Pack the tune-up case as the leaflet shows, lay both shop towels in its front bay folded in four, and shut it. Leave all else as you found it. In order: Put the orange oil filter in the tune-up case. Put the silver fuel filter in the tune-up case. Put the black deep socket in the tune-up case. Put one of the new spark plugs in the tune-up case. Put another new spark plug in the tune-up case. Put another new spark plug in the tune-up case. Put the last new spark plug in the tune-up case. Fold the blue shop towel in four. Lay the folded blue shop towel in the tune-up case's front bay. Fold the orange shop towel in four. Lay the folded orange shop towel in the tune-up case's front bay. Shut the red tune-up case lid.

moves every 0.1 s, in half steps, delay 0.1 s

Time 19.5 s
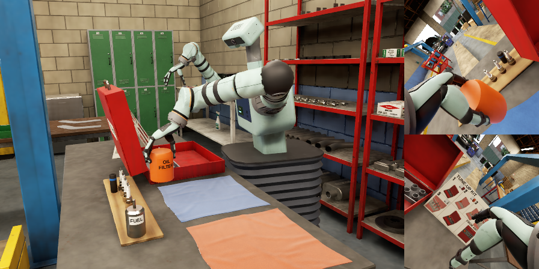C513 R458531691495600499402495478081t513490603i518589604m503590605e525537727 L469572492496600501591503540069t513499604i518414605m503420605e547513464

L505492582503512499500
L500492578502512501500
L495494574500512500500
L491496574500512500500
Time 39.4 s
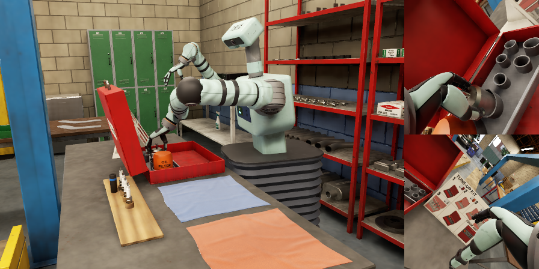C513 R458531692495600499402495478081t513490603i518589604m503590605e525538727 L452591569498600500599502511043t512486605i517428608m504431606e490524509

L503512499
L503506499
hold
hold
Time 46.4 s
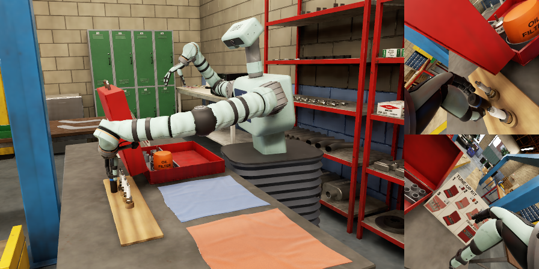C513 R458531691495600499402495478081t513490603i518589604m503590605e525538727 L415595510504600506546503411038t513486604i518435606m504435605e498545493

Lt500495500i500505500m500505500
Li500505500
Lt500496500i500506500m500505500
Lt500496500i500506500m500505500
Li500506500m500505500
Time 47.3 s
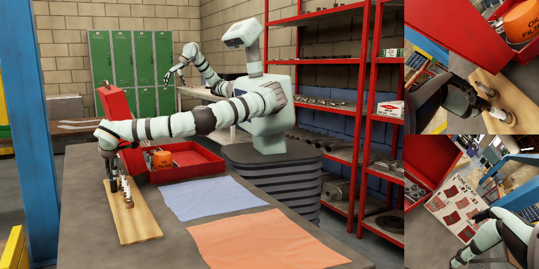C513 R458531691495600499402495478081t513490603i518589604m503590605e525538727 L415594510504600506546503411020t513479604i518447606m504446605e498545493

Lt500494498i500505498m500501499
Lt501488497i500507497m500502498
Lt501486496i499509497m501504498
Li499508497
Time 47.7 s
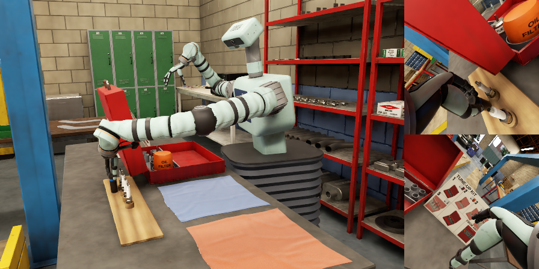C513 R458531691495600499402495478081t513490603i518589604m503590605e525538727 L415595510504600506546503411017t513478604i518449605m503447605e498545493

Li499509497m500505498
hold
hold
Lt501487497
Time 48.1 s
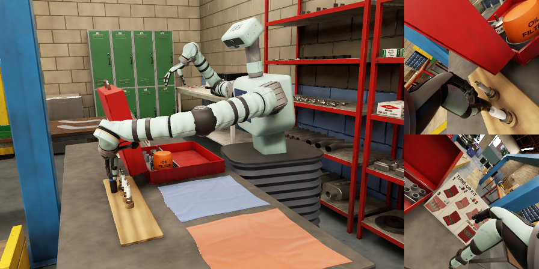C513 R458531691495600499402495478081t513490603i518589604m503590605e525538727 L415595510504600506546503411016t513477604i517450605m503447605e498545493

hold
hold
L503486499
L503476499
L504468500
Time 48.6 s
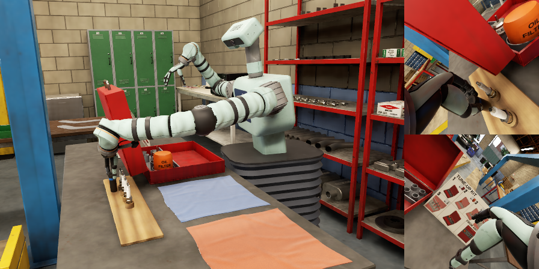C513 R458531691495600499402495478081t513490603i518589604m503590605e525538727 L415593510504600506546503411016t513477604i517450605m503447605e498545493

L503462497
L504454491500496500500
L506446485500494500500
L508444482500492500500
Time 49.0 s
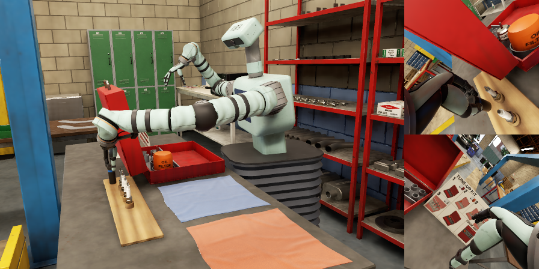C513 R458531691495600499402495478081t513490603i518589604m503590605e525538727 L415584509504600506548503412016t513477604i517450605m503447605e499541491

L511446479500488500500
L519448475500486500500
L528452475500486500500e529470467
L535460478500484500500
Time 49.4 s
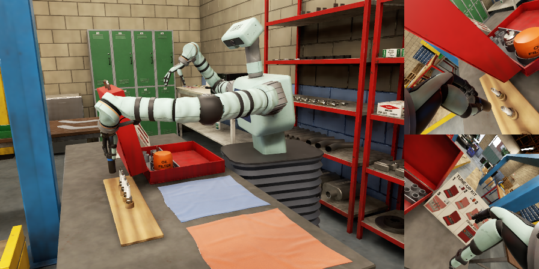C513 R458531691495600499402495478081t513490603i518589604m503590605e525538727 L418573503503600506556503417016t513477604i517450605m503447605e503535486

L545468486500480500500
L562476497503478499500
L575480507503478499500
L583484515500476500500
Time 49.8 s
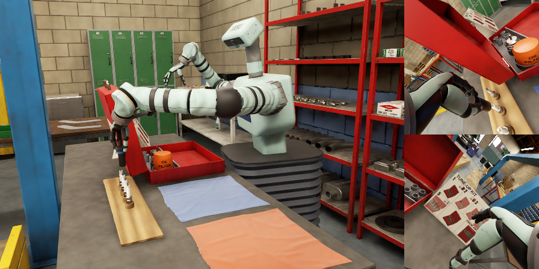C513 R458531691495600499402495478081t513490603i518589604m503590605e525538727 L430567501502600506568503427016t513477604i517450605m503447605e516529475

L587488519501476498500
L586490523503476499500
L581492529503474499500
L568496545501472498500
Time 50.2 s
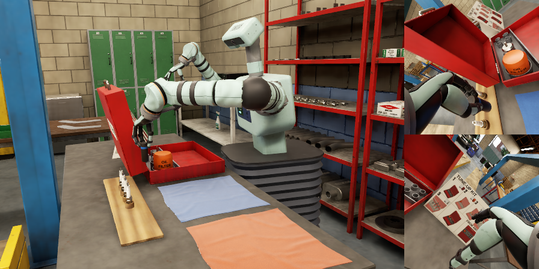C513 R458531691495600499402495478081t513490603i518589604m503590605e525538727 L450565505500600506581503441015t513476604i517451605m503447605e534523466

L553498561501472498500
L535498577501474498500
L522496587501476498500e462486514
L510496591503478499500t500487496i500506498e441492521
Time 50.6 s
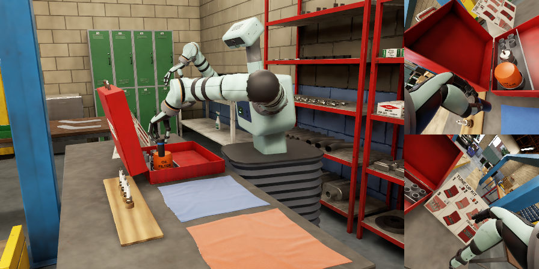C513 R458531691495600499402495478081t513490603i518589604m503590605e525538727 L461565519500600506591503460015t513476604i517451605m503447605e539519465

L499496591502478501500
L487494588500480500500
L480498585500482500500
L475498583502484501500
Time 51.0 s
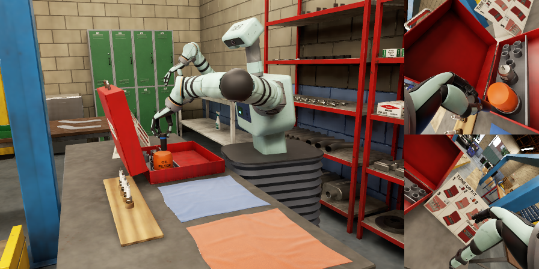C513 R458531691495600499402495478081t513490603i518589604m503590605e525538727 L461565539499600506597502475015t512476604i518451605m503446605e523517472

L473498582502484501500
L473498580502486501500
L472496579502488501500
L472496579500488500500
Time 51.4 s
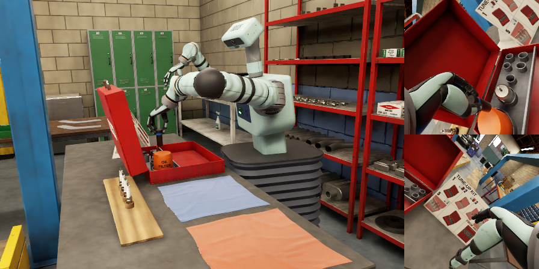C513 R458531692495600499402495478081t513490603i518589604m503590605e525538727 L455566558499600507599502486015t512476604i518451605m503446605e505517486

L472498577499490502500
L475498572501490503500
L477502562502490501500
L479514550502492501500m501507498
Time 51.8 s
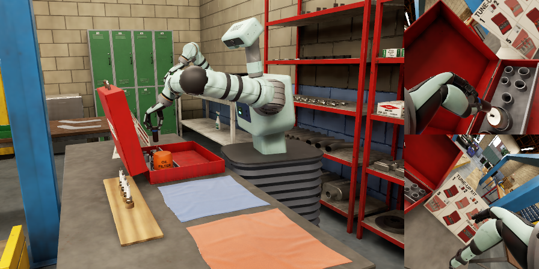C513 R458531692495600499402495478081t513490603i518589604m503590605e525538727 L449566575498600506600502494015t512476604i518451605m503446605e493515504

L479524539502494501500
L485532526
L491536516502498501500
L498534506
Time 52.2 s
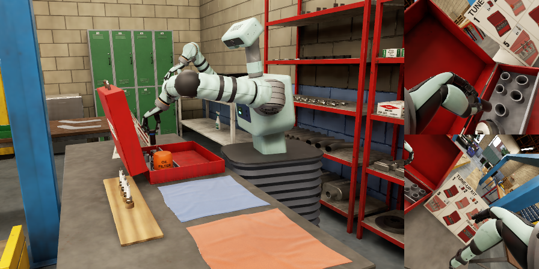C513 R458531692495600499402495478081t513490603i518589604m503590605e525538727 L445572584498600506600502498015t512476604i518451605m503446605e488518515

L503530499
L503528497499500502500
L501526498
L501522498
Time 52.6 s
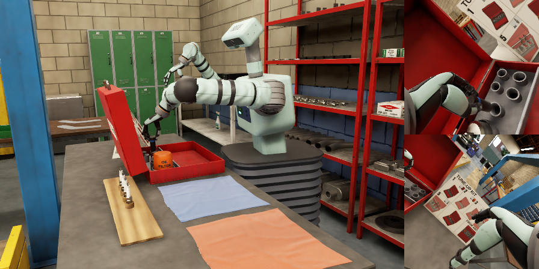C513 R458531691495600499402495478081t513490603i518589604m503590605e525538727 L444580584497600506600503499015t512476604i518451605m503446605e487523516

L503520497
L503510497
L503500499
hold
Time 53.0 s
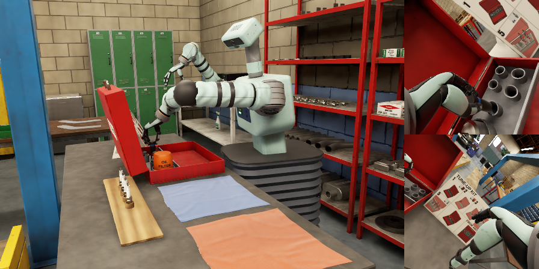C513 R458531691495600499402495478081t513490603i518589604m503590605e525538727 L444584584497600506600503499015t512476604i518451605m503446605e487526517

hold
L504498502497500503500
L505502504492500503500
L504504506492500503500t502488496m501508497
L504504506492500503500
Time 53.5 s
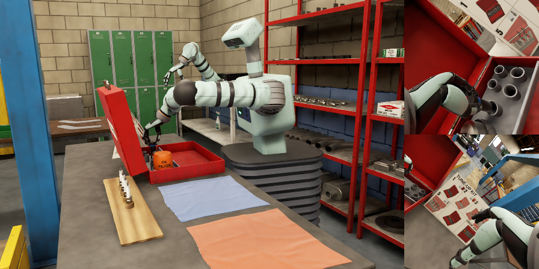C513 R458531691495600499402495478081t513490603i518589604m503590605e525538727 L444585585496600503600504499015t512476604i518451605m503446605e486526518

L503508503
L503510499
L503512497
L503514497
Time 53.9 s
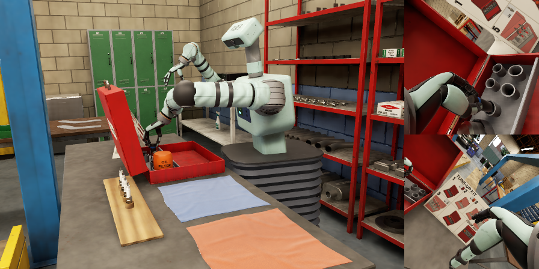C513 R458531692495600499402495478081t513490603i518589604m503590605e525538727 L445587586495600500600505498014t513476604i518451605m504446605e486527521

L503514499
L504514500
L504514500
L503514499
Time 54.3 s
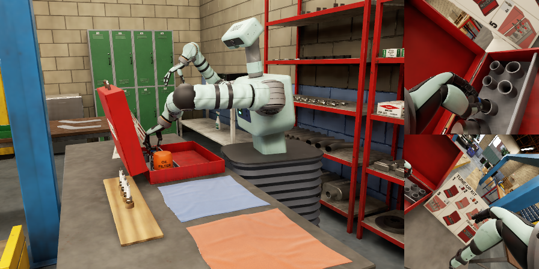C513 R458531692495600499402495478081t513490603i518589604m503590605e525538727 L445591586495600500600505498014t513476604i518451605m504446605e485530521

L503514499
L503512497
hold
hold
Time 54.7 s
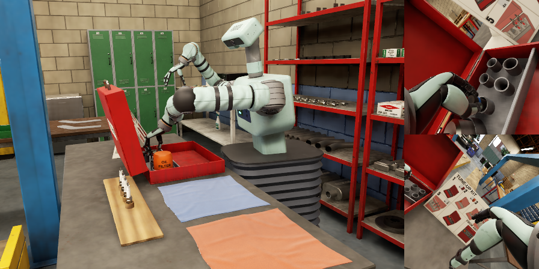C513 R458531692495600499402495478081t513490603i518589604m503590605e525538727 L445595586495600500600505498014t513476604i518451605m504446605e485532521

L503498499
hold
Lt501491498i499504499m500506498
Lt500497499i500501499m500502499
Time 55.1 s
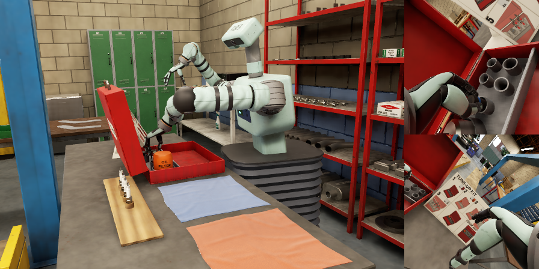C513 R458531692495600499402495478081t513490603i518589604m503590605e525538727 L445595586495600500600505498014t513476604i518451605m504446605e485533522

Lt500501500i500499500m500499500
Lt500501500i500499500
Lt500502500i500498500m500498500
Lt500502500i500497500m500498500
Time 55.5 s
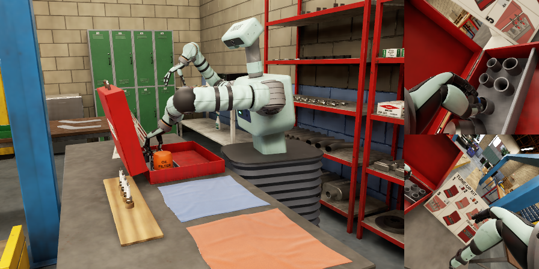C513 R458531692495600499402495478081t513490603i518589604m503590605e525538727 L445595586495600500600505498018t513477604i518449605m504445606e485533522

Lt500506500i500492500m500494500
Lt500509500i500487500m500491499
Lt500506500
Lm500496500
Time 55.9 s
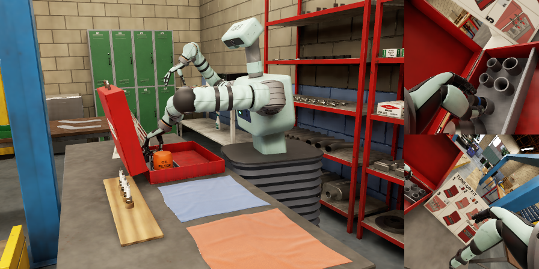C513 R458531692495600499402495478081t513490603i518589604m503590605e525538727 L445595586495600500600505498033t513484604i518440605m504438605e485533522

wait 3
L501496498t500501501
L501494498
L503488499
L503482499
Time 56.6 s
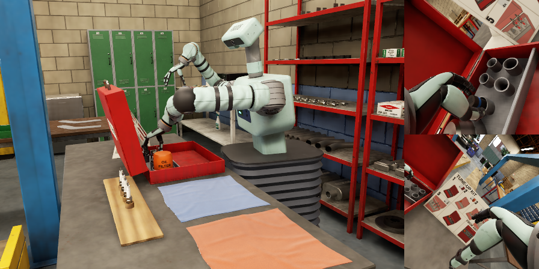C513 R458531692495600499402495478081t513490603i518589604m503590605e525538727 L445594586495600500600505498038t513486605i518435605m504435605e485532522

L501474498
L503466497
L503462497
L503464499
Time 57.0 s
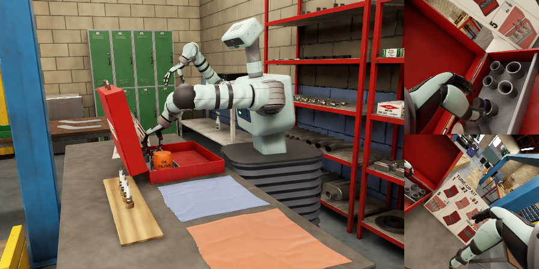C513 R458531692495600499402495478081t513490603i518589604m503590605e525538727 L445589586494600500600506498039t513486605i518435605m504435605e486529521

L501470498
L501480498
L503488499
hold
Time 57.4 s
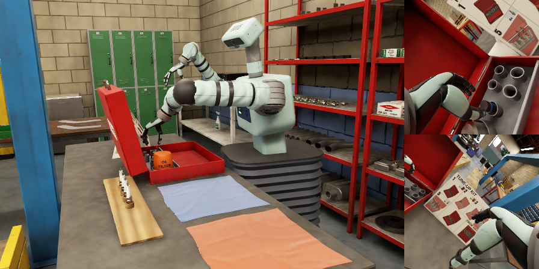C513 R458531692495600499402495478081t513490603i518589604m503590605e525538727 L444584586495600500600505498039t513486605i518435605m504435605e486526520

hold
hold
L505488493t500498500
L508478486501498498500t500494499i499502500m500502500
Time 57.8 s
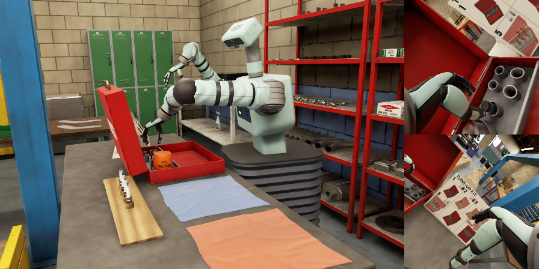C513 R458531692495600499402495478081t513490603i518589604m503590605e525538727 L445583586495600500600505498039t513486605i518435605m504435605e486525521

L514468477503496497500t500497500
L515462469505496498500t500497499
L519466458503496497500t500493499i500505500m500503500
L523474445501494498500t500499500i500500501m500501500
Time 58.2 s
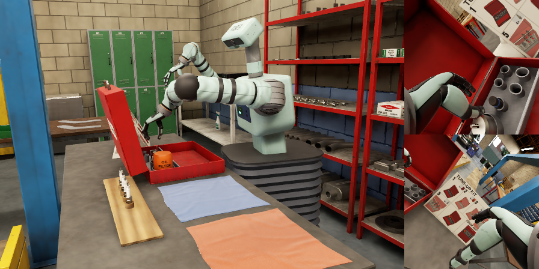C513 R458531692495600499402495478081t513490603i518589604m503590605e525538727 L447576580496600502600504501032t513482604i517437605m504437605e488521515

L528482433501494498500t500502500i500500501m500501500
L532490422501494498500i500499500
L534494412500492500500
L534496408498492499500
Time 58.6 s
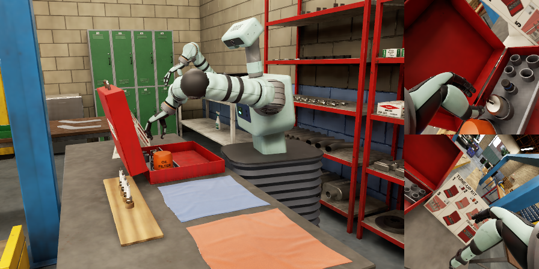C513 R458531692495600499402495478081t513490603i518589604m503590605e525538727 L453573565496600503600504506031t513482604i517438606m504438605e494518502

L533496405499494497500
L533496405501494498500e564494429
L531496405498494499500e569492431
L529496404498494499500e574496435
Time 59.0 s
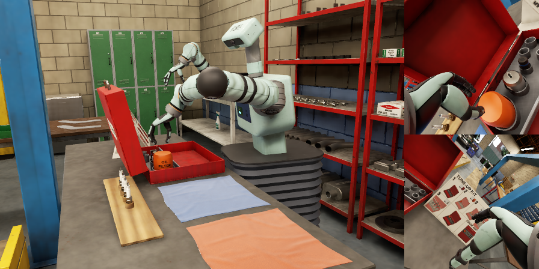C513 R458531691495600499402495478081t513490603i518589604m503590605e525538727 L460573544496600503599503511032t513483604i517438605m504438605e507516485

L520498404498494499500e576500443
L513496401498494499500
L502500401501494498500
L490502403500494500500
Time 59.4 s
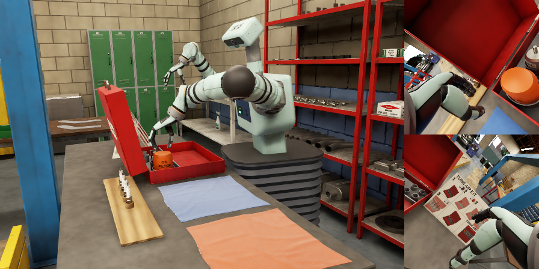C513 R458531691495600499402495478081t513490603i518589604m503590605e525537727 L464573523497600503599503515032t513483604i517438605m504438605e524515471

L479500405
L472502406500496500500
L466504410500496500500
L463504417498496499500
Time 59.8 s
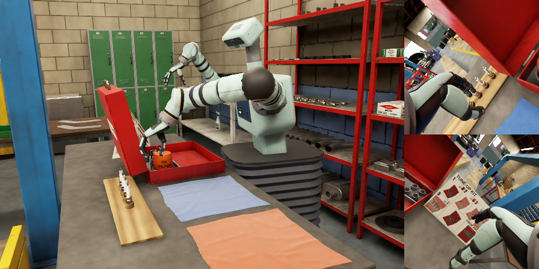C513 R458531691495600499402495478081t513490603i518589604m503590605e525538727 L458574502497600503598503518032t513483604i517438605m504438605e536517466

L463504426
L465504438499498502500
L464510446
L461518453
